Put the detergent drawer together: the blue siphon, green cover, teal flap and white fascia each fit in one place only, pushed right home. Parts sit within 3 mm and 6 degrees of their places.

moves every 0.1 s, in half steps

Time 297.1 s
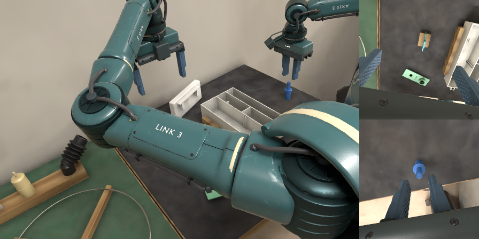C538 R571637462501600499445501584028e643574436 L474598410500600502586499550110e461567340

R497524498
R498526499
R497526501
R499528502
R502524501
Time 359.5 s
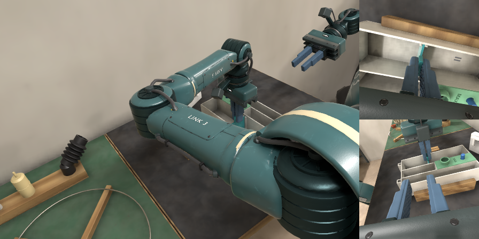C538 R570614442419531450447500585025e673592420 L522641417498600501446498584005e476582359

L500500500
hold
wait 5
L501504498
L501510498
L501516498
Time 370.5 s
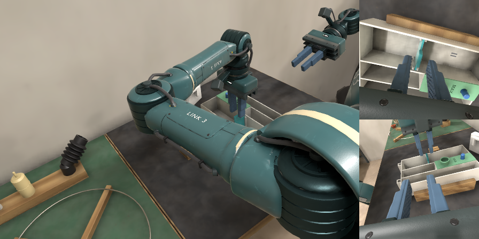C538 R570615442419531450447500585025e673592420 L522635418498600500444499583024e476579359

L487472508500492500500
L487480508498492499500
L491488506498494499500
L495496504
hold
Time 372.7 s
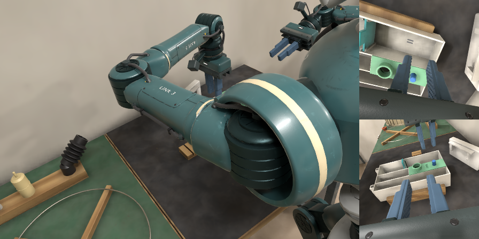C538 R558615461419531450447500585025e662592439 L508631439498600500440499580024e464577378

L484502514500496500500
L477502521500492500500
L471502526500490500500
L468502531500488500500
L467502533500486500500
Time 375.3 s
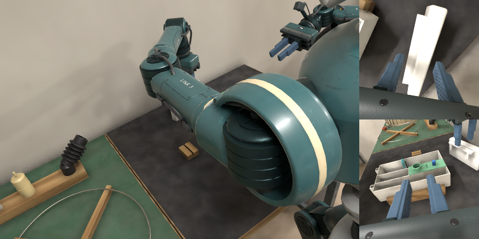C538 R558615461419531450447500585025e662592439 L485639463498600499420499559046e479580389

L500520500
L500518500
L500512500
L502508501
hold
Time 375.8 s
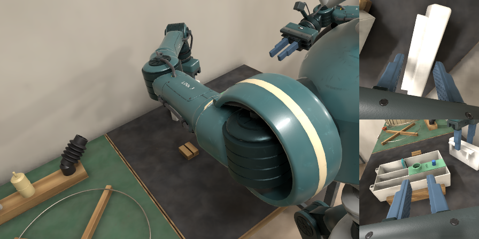C538 R558615461419531450447500585025e662592439 L485643463499600499420499559046e479582389

hold
hold
L499502502502502501496
hold
L497502501500500500500
hold
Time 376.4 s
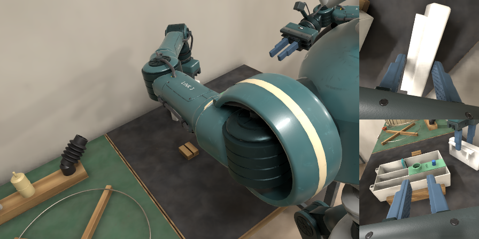C538 R558615461419531450447500585025e662592439 L485643463498600500420499560042e479582389

hold
hold
L500500500500500500460
L500500500500500500460
L500500500500500500460
hold
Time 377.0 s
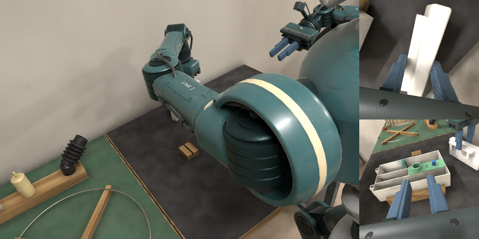C538 R558615461419531450447500585025e662592439 L485643463498600500420499560037e479582389

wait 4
L500496500
L502492501
L500484500
L501480498
L501478498
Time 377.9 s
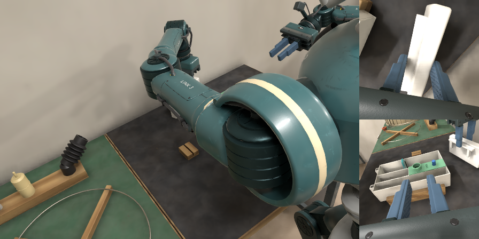C538 R558615461419531450447500585025e662592439 L485640463498600500420499560037e479581389

L501478498
L502476497500502500500
L502476497
L502476494
L504476493
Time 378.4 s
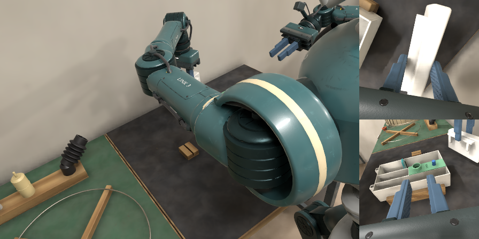C538 R558615461419531450447500585025e662592439 L486634462498600500420499561037e477577388

L503478495
L502482497498502499500
L501486496
L501492496
hold
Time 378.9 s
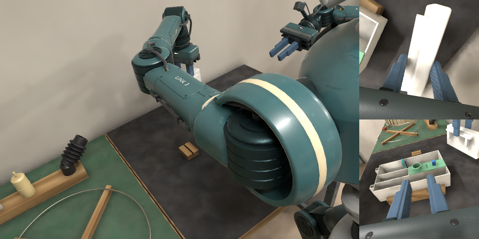C538 R558615461419531450447500585025e662592439 L486630461499600499421499561037e476575387

hold
hold
L502488494501504503500
L503474488501510503500
L505460482500516500500
L507454478498522499500
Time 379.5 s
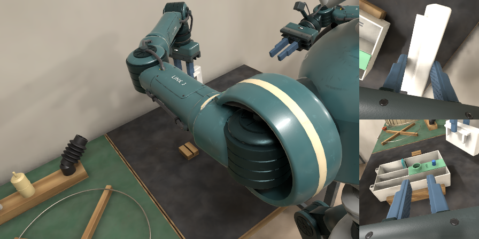C538 R558615461419531450447500585025e662592439 L487625458497600500425498567037e473573385

L507454474500526500500
L509458472500528500500
L509472472500530500500
L510486473498534499500
L510490473498534499500
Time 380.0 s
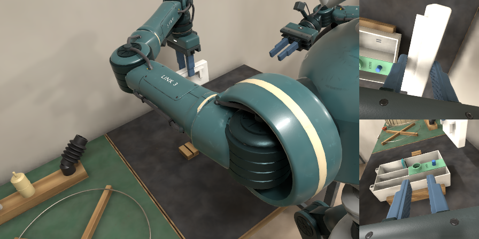C538 R558615461419531450447500585025e662592439 L489616451497600500447499585037e467569380

L510490473500534500500
L511492472500534500500
L511494472498534499500
L510496470498532499500
L511496472500532500500
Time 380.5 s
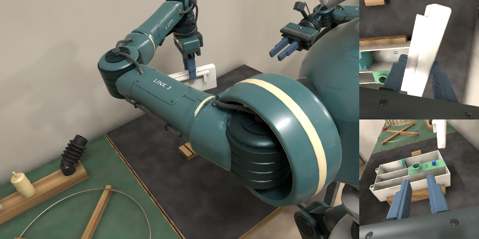C538 R558615461419531450447500585025e662592439 L492614443498600501477499597037e462568376

L512496470500534500500
L514498471500534500500
L515498474498534499500
L516500475498532499500
L517500473500534500500
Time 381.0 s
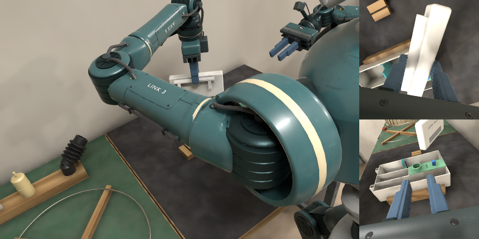C538 R558615461419531450447500585025e662592439 L495614436498600501509499600037e458569372

L519500474500534500500
L519500474500534500500
L518498476499534502500
L518498476500532500500
L521498475498532499500
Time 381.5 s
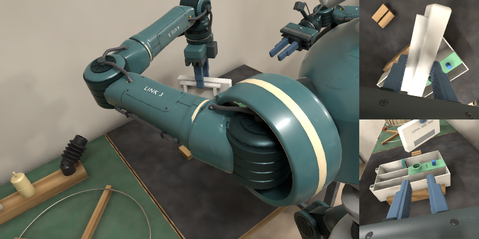C538 R558615461419531450447500585025e662592439 L501613429498600502540499592037e456569370

L519500474498534499500
L518498476500534500500
L518498476500532500500
L518500476500534500500
L520502477500534500500
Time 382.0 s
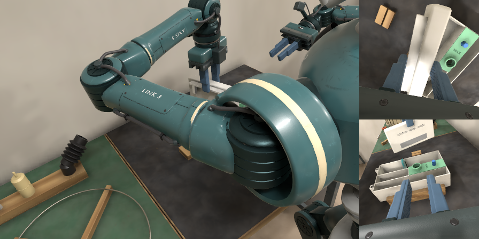C538 R558615461419531450447500585025e662592439 L506613422499600502567499574037e455570368

L521502475498534499500
L520500477498534499500
L520500480500532500500
L521500478500532500500
L524502478500534500500
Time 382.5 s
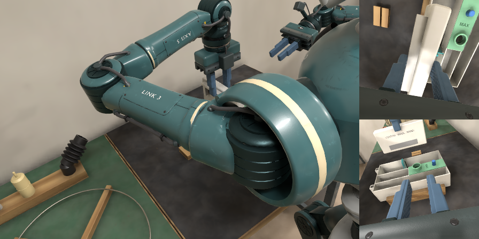C538 R558615461419531450447500585025e662592439 L511614416500600502587499549037e455570368

L524502478500534500500
L526500479499534502500
L525500480499534502500
L526500481498534499500
L526502481498532499500
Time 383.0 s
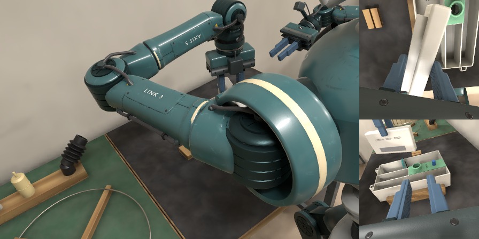C538 R558615461419531450447500585025e662592439 L518614411500600502598500518037e457571370

L527502484500532500500
L527502484500534500500
L527502484500534500500
L529504485500534500500
L529504485500534500500
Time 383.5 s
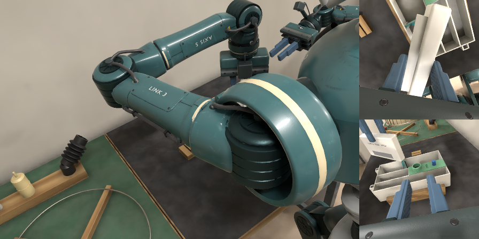C538 R558615461419531450447500585025e662592439 L526615407500600501599500486037e460572374

L527502484498534499500
L526502486498532499500
L526504486500534500500e513496513
L526508486500534500500
L528510487500532500500
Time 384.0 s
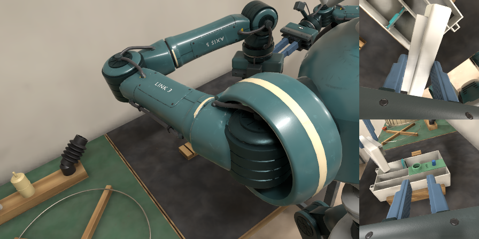C538 R558614461419531450447500585025e662592439 L533616403501600501590500455037e464572378

L528512487500532500500
L526512489501534498500
L527512491501534498500
L525514490500534500500
L526516489499532502500
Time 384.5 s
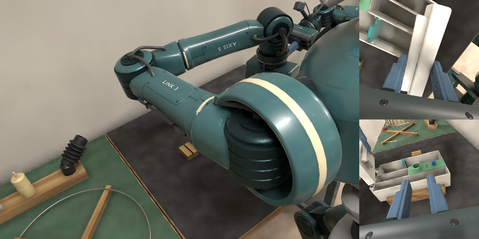C538 R558615461419531450447500585025e662592439 L541620400501600501571499429037e469574382

L524514492500528500500
L520512494500524500500
L515508495498518499500
L508506498498512499500
L504502498500506500500
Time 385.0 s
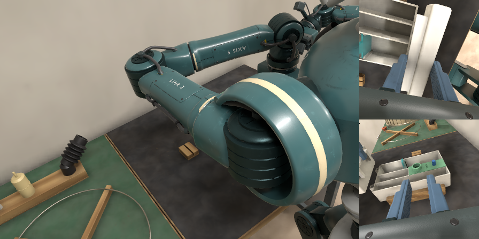C538 R558615461419531450447500585025e662592439 L546623398501600499555499416037e472576385

L503500499
hold
hold
hold
L499502502
L497506501
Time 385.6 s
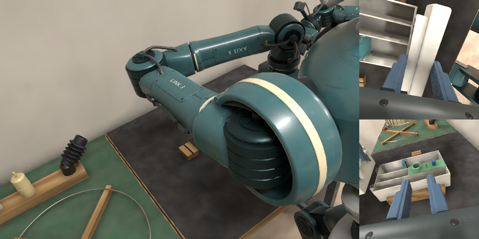C538 R558615461419531450447500585025e662592439 L546623398501600500554499416037e473576385

L498508499498500499500
L498510499
L498512499498500499500
L498510499
L500510500498500499500
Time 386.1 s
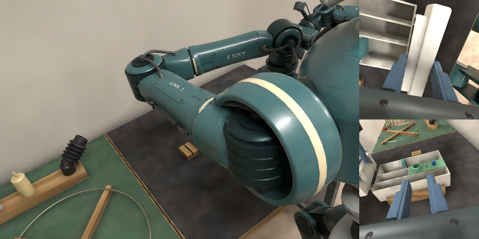C538 R558615461419531450447500585025e662592439 L546626398502600499554498416037e472578384

L500510500
L499510502
L499510502
L499512502
L499512502
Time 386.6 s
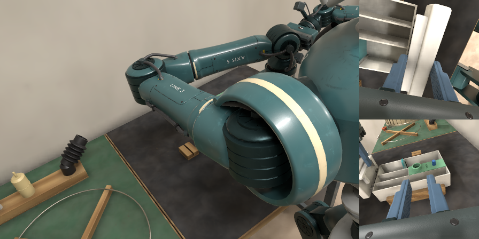C538 R558615461419531450447500585025e662592439 L546629398502600498554497416037e472580384

L499510502
L499510502
L499510502
L499508502
L500504500
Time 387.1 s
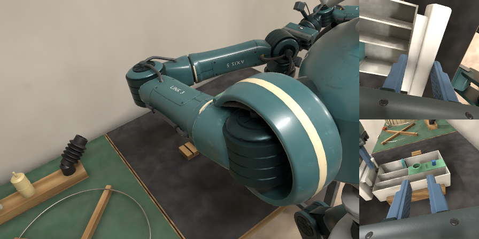C538 R558615461419531450447500585025e662592439 L546632398503600498555497416037e472581384

L500502500
hold
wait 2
L500502500
L500504500499500497500
L500504500
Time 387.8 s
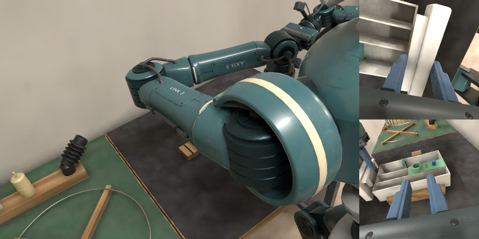C538 R558615461419531450447500585025e662592439 L545633398503600498555496416037e471582384

L500504500
hold
L500504500
L500506500
L500506500
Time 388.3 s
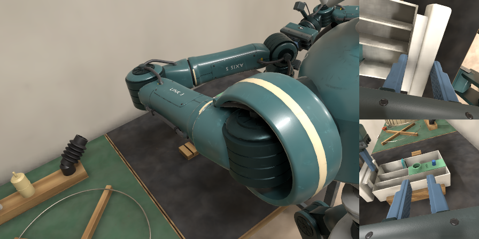C538 R558615461419531450447500585025e662592439 L545634398504600498554496416037e471583383

L500506500
L502506501
L502506501
L501506498500500500500
L502506501
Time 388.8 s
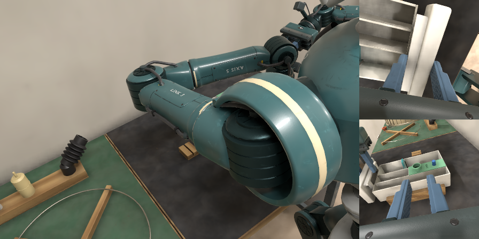C538 R558615461419531450447500585025e662592439 L546636398503600498555496416037e471584383

L502506501
L502506501
L502508501
L502508501
L502508501
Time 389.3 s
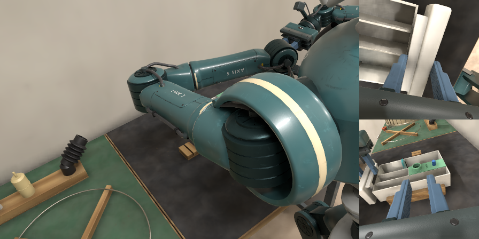C538 R558615461419531450447500585025e662592439 L546638398503600497555496416037e471585383

L502508501
L502508501
L500508500
L500506500
L500506500
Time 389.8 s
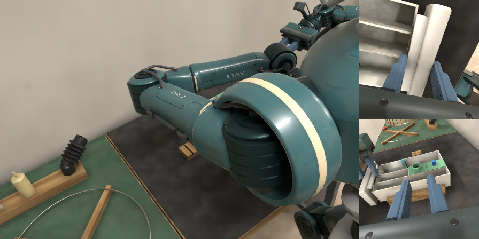C538 R558615461419531450447500585025e662592439 L546640398503600498555496416037e471586383

hold
L501504503
hold
L502504501
hold
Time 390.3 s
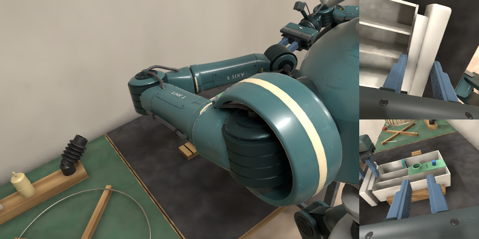C538 R558615461419531450447500585025e662592439 L546641398503600498555497416037e471586383

L500504500
L500506500
hold
L502508501
hold
L500500500500500500500
L500500500498500499500
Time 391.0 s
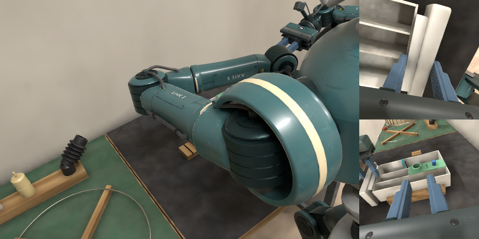C538 R558615461419531450447500585025e662592439 L546641398503600499555497416037e471586383

hold
hold
hold
hold
L502500501
hold
hold
hold
hold
hold
hold
L502498501
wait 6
L502498501497500498514
L502498501497500498510
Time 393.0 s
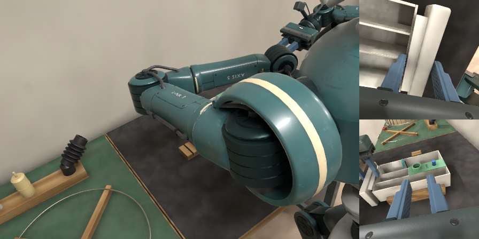C538 R558615461419531450447500585025e662592439 L546641398503600498555497416044e471586383

hold
hold
hold
hold
hold
hold
